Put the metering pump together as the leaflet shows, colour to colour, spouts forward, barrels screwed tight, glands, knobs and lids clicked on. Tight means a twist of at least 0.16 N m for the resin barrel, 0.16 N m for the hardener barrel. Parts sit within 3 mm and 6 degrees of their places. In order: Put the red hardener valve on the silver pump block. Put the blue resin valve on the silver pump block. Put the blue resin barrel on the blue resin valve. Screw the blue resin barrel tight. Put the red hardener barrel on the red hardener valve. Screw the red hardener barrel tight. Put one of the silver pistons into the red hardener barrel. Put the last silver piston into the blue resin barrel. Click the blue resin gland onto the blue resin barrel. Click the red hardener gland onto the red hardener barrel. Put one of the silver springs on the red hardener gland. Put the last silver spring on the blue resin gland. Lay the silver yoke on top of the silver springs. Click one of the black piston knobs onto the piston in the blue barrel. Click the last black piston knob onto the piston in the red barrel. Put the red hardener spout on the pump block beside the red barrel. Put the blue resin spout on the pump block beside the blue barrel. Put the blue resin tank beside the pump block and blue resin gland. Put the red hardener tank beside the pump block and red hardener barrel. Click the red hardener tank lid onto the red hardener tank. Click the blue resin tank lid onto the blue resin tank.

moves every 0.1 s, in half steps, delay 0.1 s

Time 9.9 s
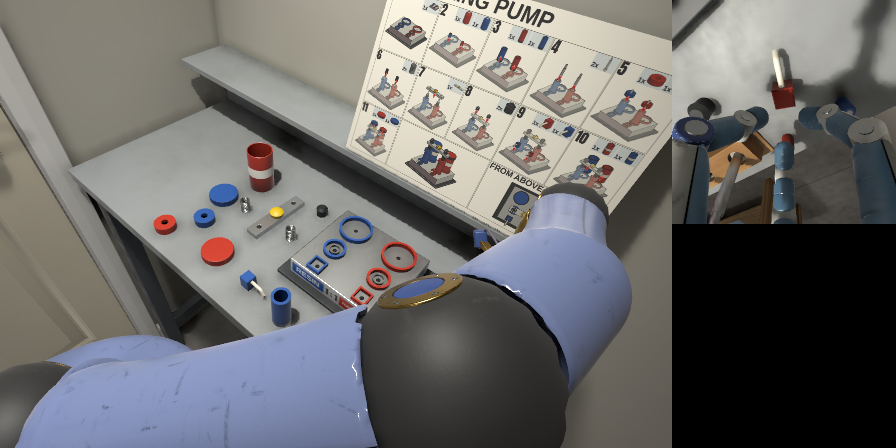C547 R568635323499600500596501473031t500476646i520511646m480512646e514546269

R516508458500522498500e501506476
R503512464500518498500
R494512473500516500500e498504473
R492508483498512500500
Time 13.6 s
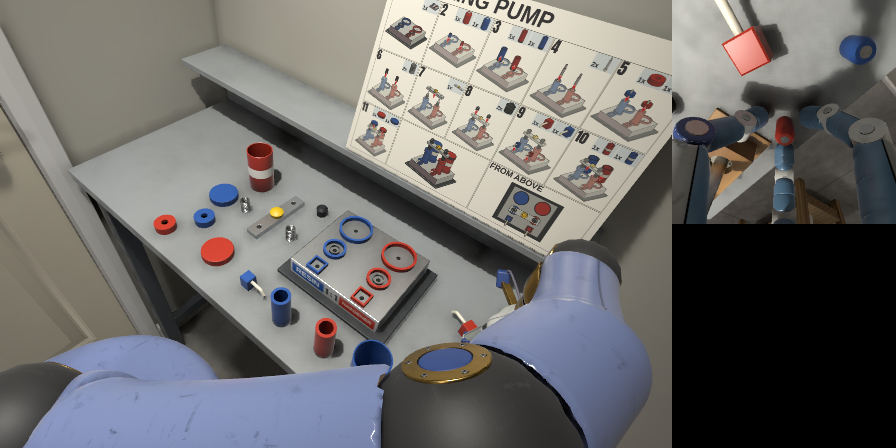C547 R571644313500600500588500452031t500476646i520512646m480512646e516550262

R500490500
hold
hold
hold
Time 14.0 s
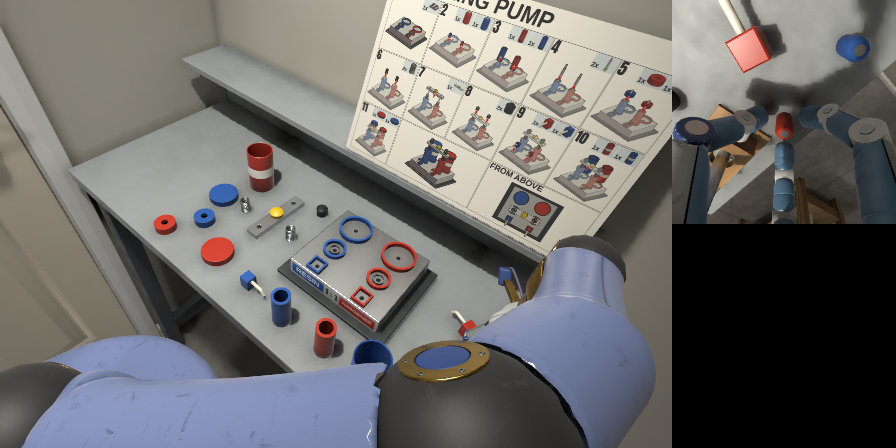C547 R571643313500600500588500452031t500476646i520512646m480512646e516550262

Rt500504500i496498500m503498500
hold
Rt500505500i496498500m504498500
Rt500504500i496498500m504498500
Rt500504500i496498500m504498500
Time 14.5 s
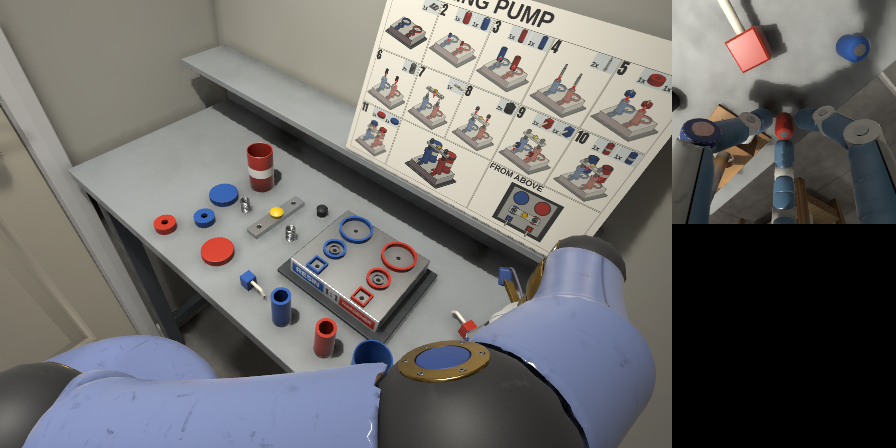C547 R571643313500600500588500452023t500481646i517510646m483510646e516550262

Rt500504500i496498500m504497500
Rt500504500i496498500m504497500
Rt500504500i496497500m504497500
Rt500501500i498499500m504498500
Rt500502499i496498498m503498498
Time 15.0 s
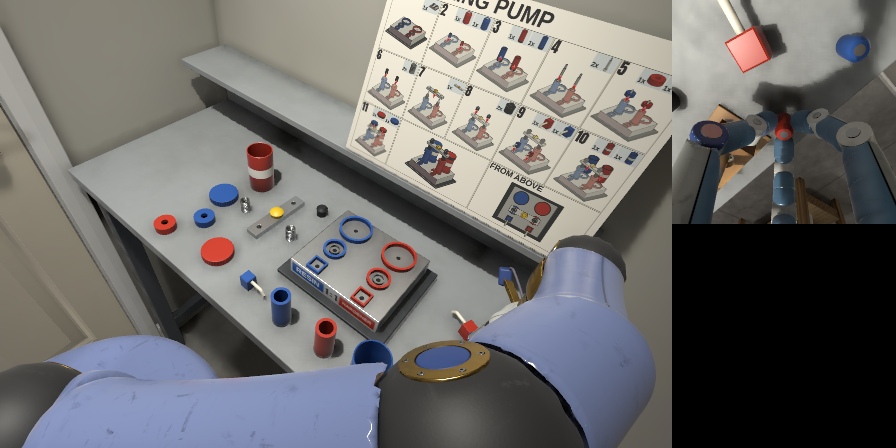C547 R571643313500600500588500452013t500485647i513507647m487507647e516550262

Rt500506497i492495495m507496495
Rt500509495i489493493m511494493
hold
Rt500508496i490494494m510495495
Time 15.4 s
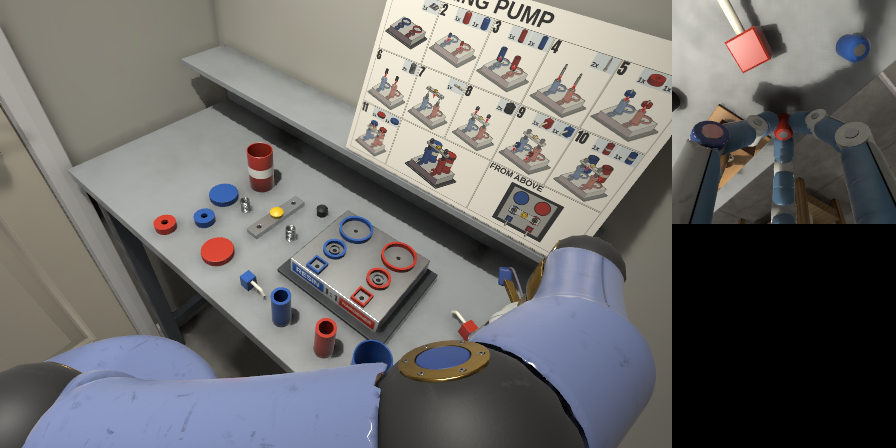C547 R571643313500600500588500452011t500486646i512507646m488506646e516550262

hold
hold
R500496500
R500492500
R500486500
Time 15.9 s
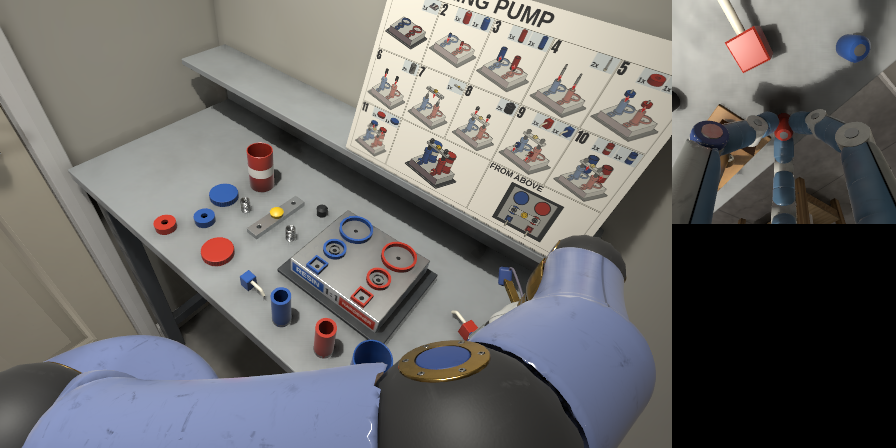C547 R571643313500600500588500452011t500486646i512507646m488507646e516550262

R500478500
R500470502
R499466504
R501462510500496500500
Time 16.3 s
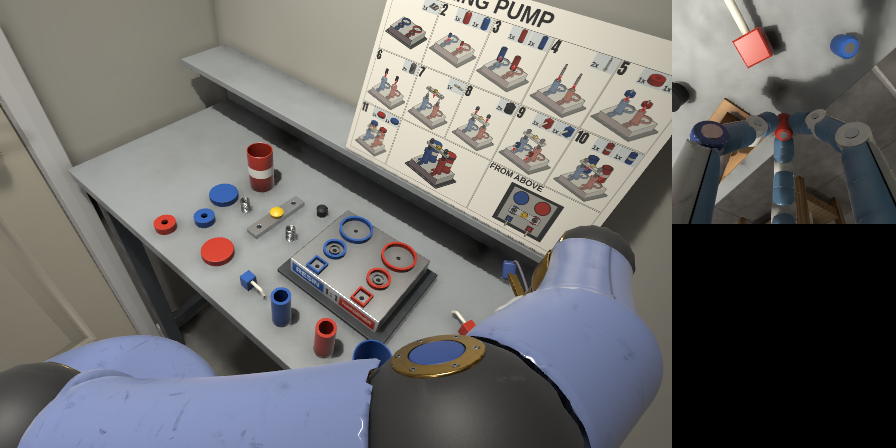C547 R571638313500600500588500452011t500486646i512507646m488507646e514548262

R500460516500492500500
R497462524500482500500
R496464526500472502500
R494466529500468502500
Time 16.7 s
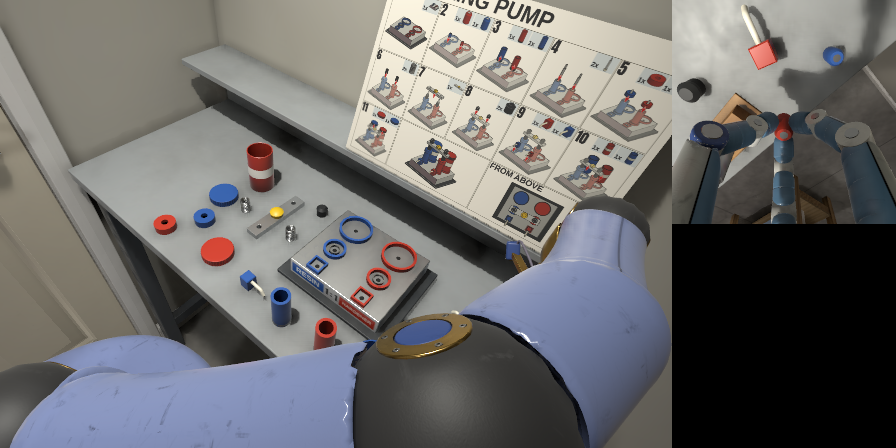C547 R571630316500600500591500458011t500486646i512507646m488507646e513545264

R491470533500468500500
R483476534500468500500
R477480533500468500500
R470486530500466500500
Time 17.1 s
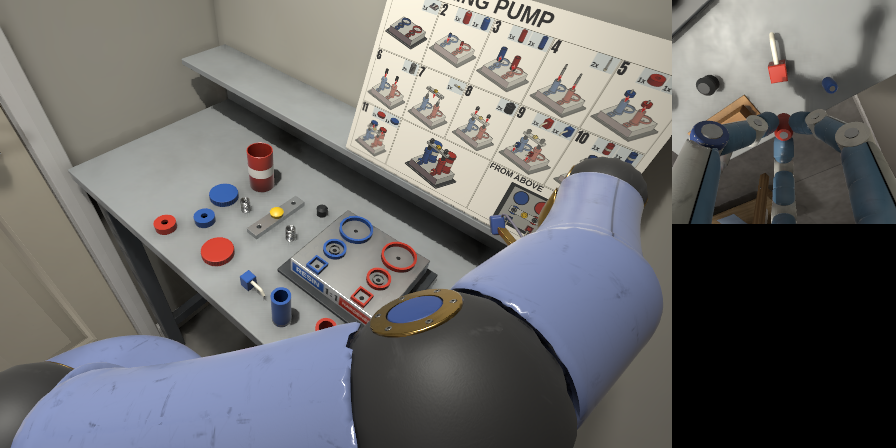C547 R569624323499600500598501481011t500486646i512507646m488507646e513544267

R466490527500466500500
R462496525500468500500
R460498523500468502500
R461500521500468502500
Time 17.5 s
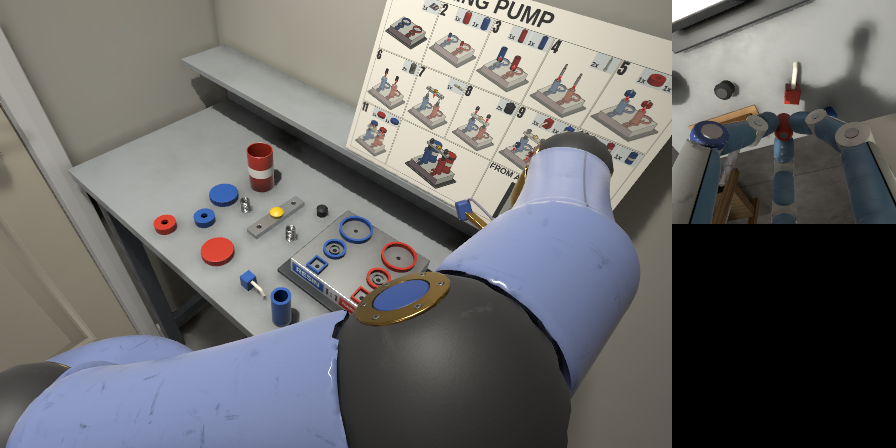C547 R562622329500600500600500506011t500486646i512507646m488507646e511542267

R461500521500468500500
R461500521500468500500
R460498523500468502500
R460500523502468502500
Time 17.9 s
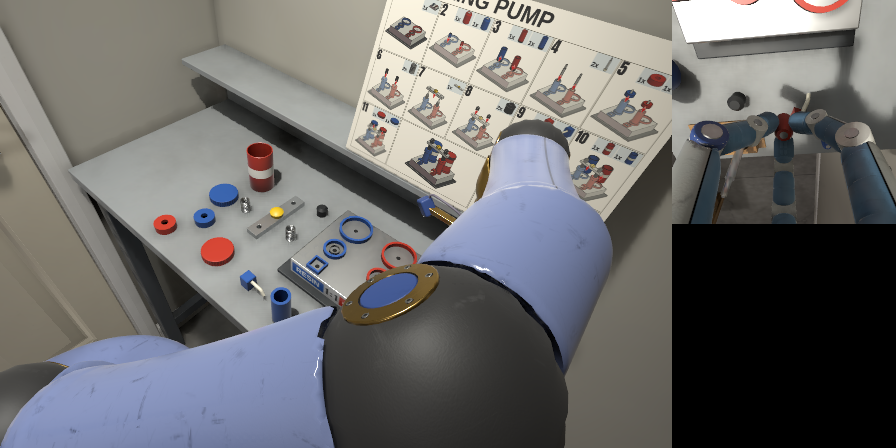C547 R553622333500600499596500529011t500486646i512507646m488507646e510541267

R461502521502468500500
R463500521500468500500
R462500523500468502500
R460502523500466502500
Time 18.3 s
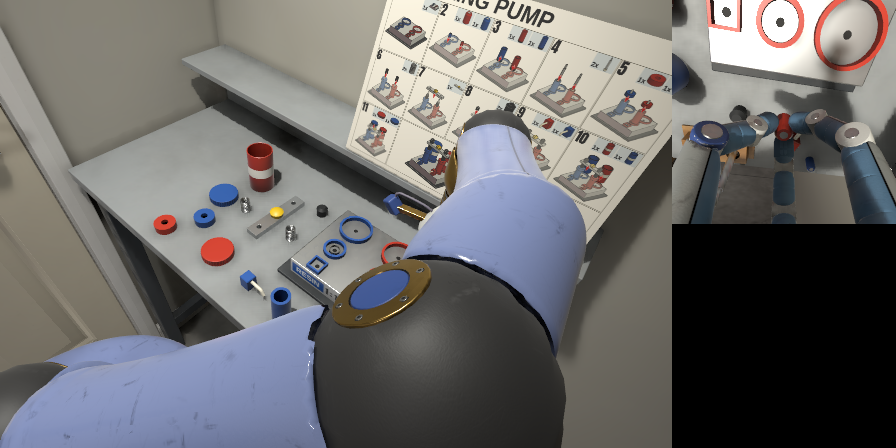C547 R545622338500600500586500551011t500486646i512507646m488507646e510540267

R459504520500466502500
R461506521500468500500
R461510521500470500500
R465514517500482502500
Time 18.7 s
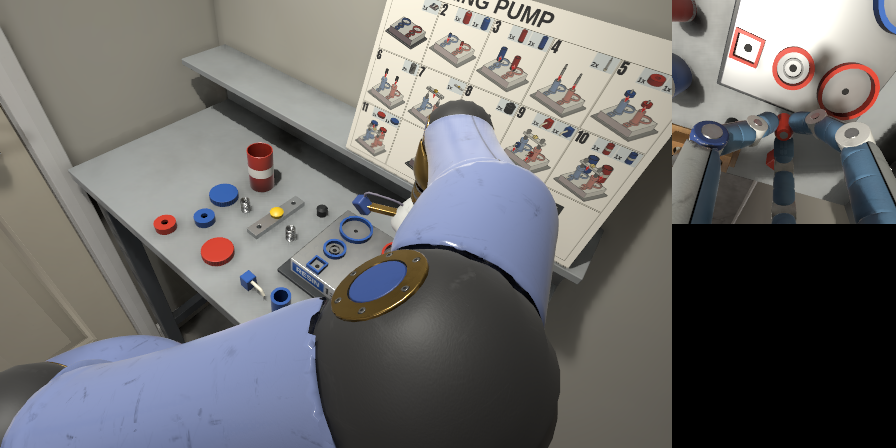C547 R536623342500600499570501571011t500486646i512507646m488507646e510540269

R471516516
R478516513
R482516510502500500500
R489510505
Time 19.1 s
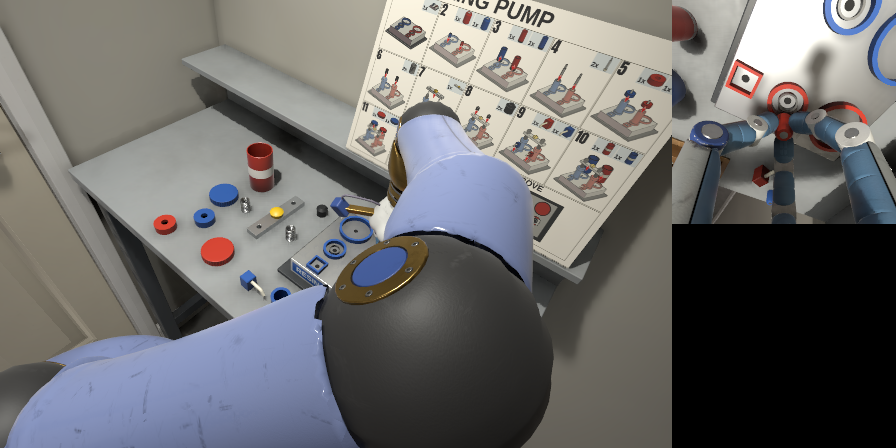C547 R530626346499600499565501576011t500486646i512507646m488507646e510540271

R496506501
R498502502500500500500
hold
hold
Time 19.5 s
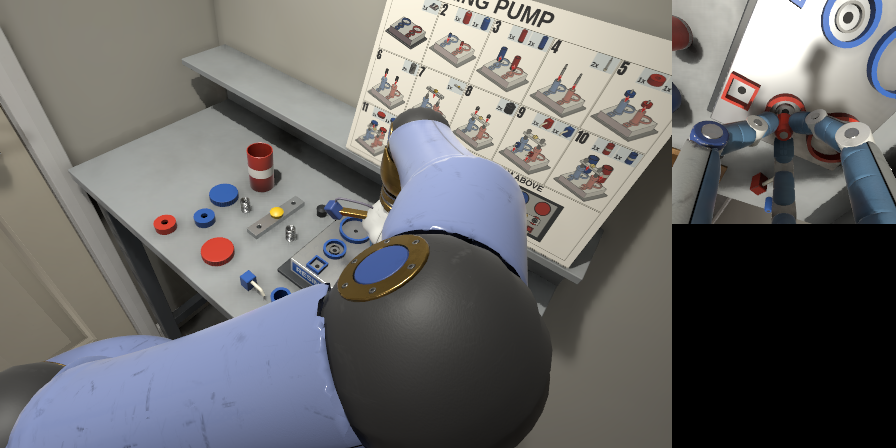C547 R528628346499600500564501577011t500486646i512507646m488507646e511541271

hold
R500502500
R500506502
R500508502
R500506500
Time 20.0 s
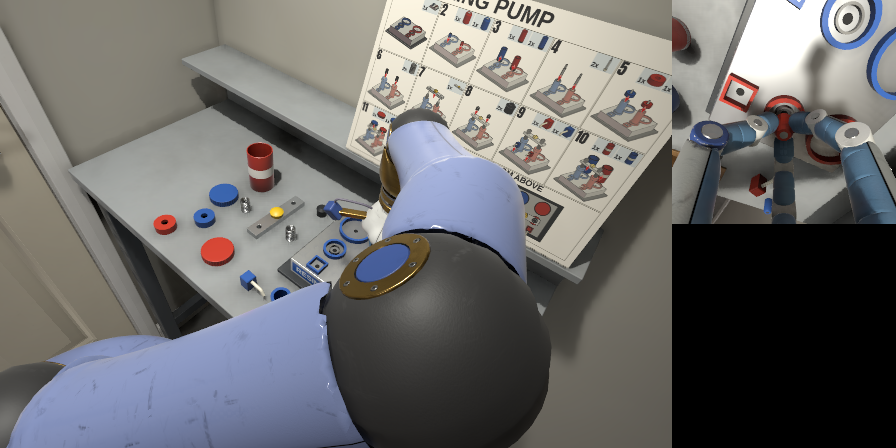C547 R528629347499600500564501577011t500486646i512507646m488507646e511541272

R498506500
hold
R500502500
R500502500
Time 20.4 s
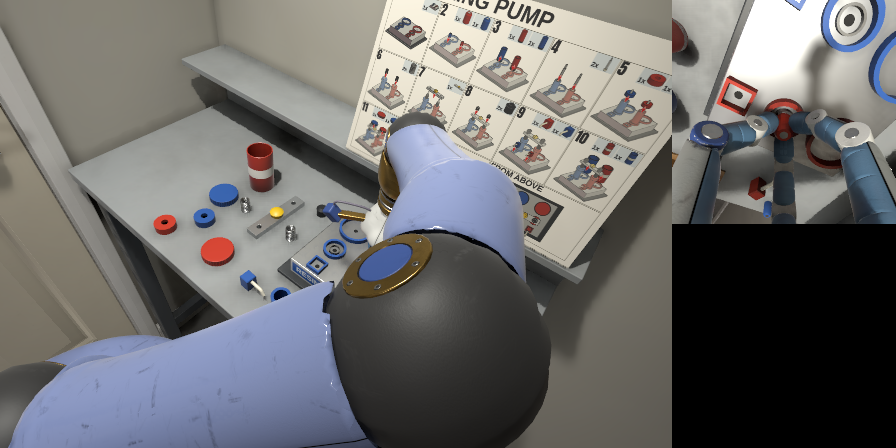C547 R528630347499600500564501577011t500486646i512507646m488507646e511541272

R500504500
hold
R500502500
R500502500
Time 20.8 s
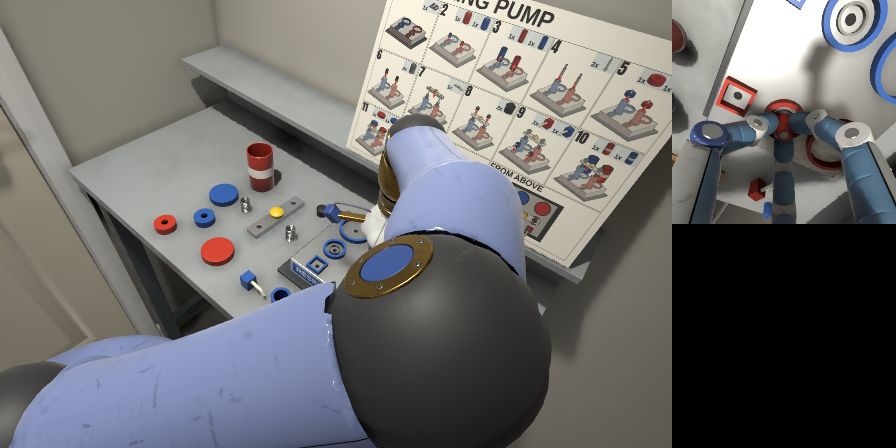C547 R528630347499600500564501577011t500486646i512507646m488507646e511541272

R500504500
R500500500
hold
hold
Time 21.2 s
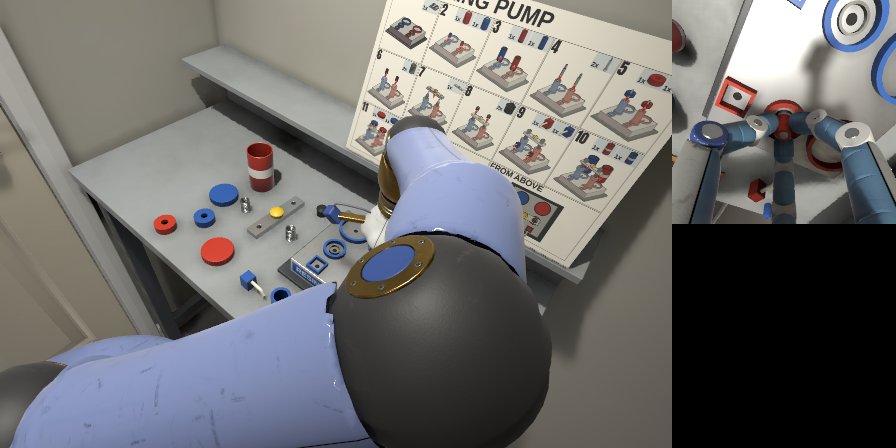C547 R528630347499600500564501577011t500486646i512507646m488507646e511542272

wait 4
R500498500
R502498500
hold
hold
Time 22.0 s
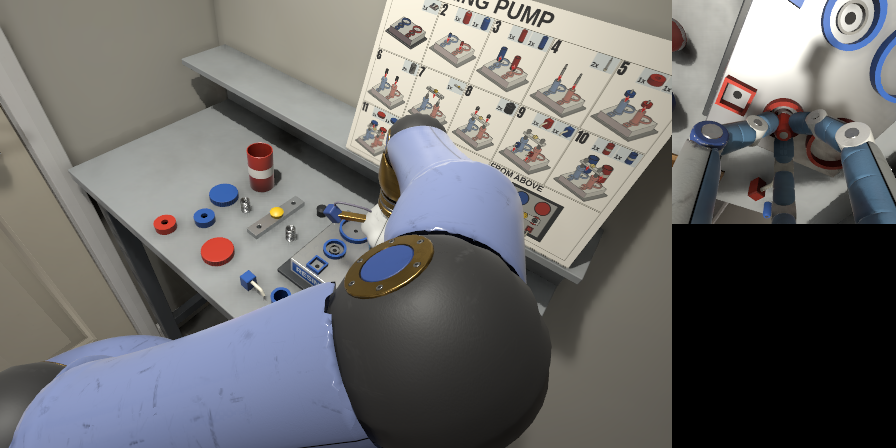C547 R528630347499600500564501577011t500486646i512507646m488507646e511541272

hold
R500502498
hold
R498502500
hold
R500502500
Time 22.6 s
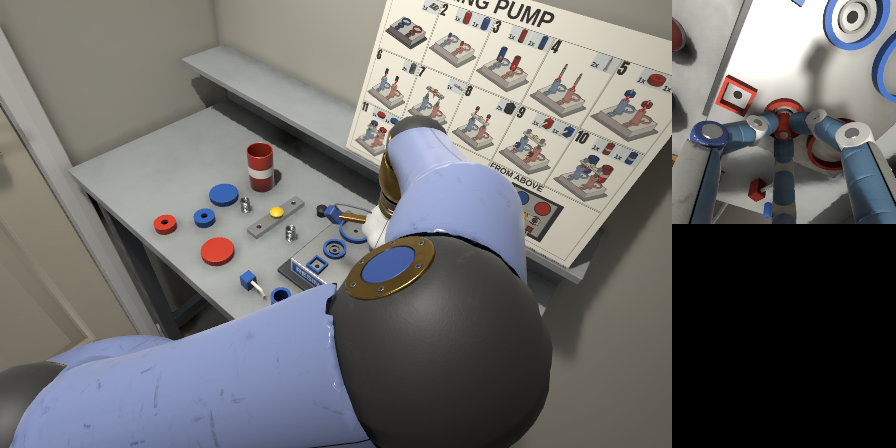C547 R528631347499600500564501577011t500486646i512507646m488507646e511542272

hold
R500502500
hold
R500502500i491493495
